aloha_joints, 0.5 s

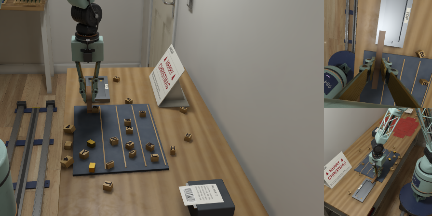R joints 9 22 134 -1 25 -48, 535 -83 74, -1 -1 -100, 65 -76 0, 19. Torso joints 6. Base. Camera -504 -966 820, 77 40 -51, 50 -86 7
[0.156, 0.376, 2.342, -0.026, 0.433, -0.837, 0.11, 0.006, 0.000, 0.000, 0.000]

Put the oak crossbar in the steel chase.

[0.031, 0.482, 2.111, 0.041, 0.526, -0.770, 0.05, 0.006, 0.000, 0.000, 0.000]
